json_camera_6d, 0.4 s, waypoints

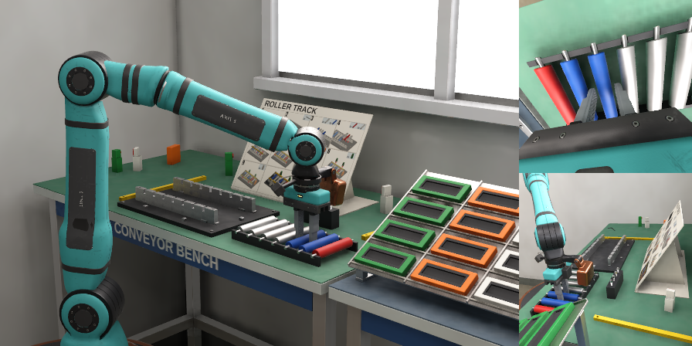R 114 154 1999, 1 97 26, -72 -17 67, 33. Base. Camera 1508, -1 -97 -25
{"arm": {"position": [0.114, 0.154, 1.999], "rotation": [-0.696, 0.188, -0.693, -0.718, -0.175, 0.673], "gripper": 0.033}, "base": [0.000, 0.000, 0.000]}

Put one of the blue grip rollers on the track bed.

{"arm": {"position": [0.113, 0.159, 2.000], "rotation": [-0.695, 0.190, -0.693, -0.719, -0.174, 0.673], "gripper": 0.000}, "base": [0.000, 0.000, 0.000]}
